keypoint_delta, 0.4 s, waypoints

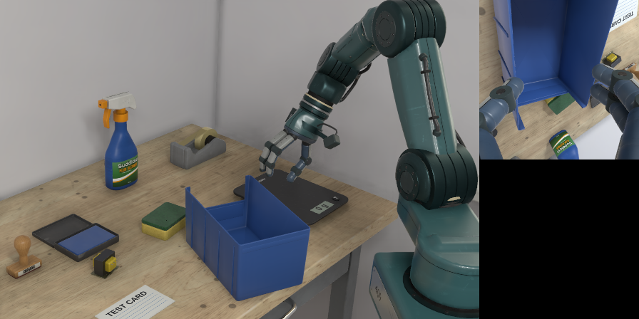R 109 661 1320, -43 87 -24, -69 -49 -54, 57, tips 0 -38 122, 10 33 123, -10 33 123. Camera 862, 2 44 90, 100 -5 0

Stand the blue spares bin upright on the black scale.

R519537528492499484478483503t500501500i500502500m500502500
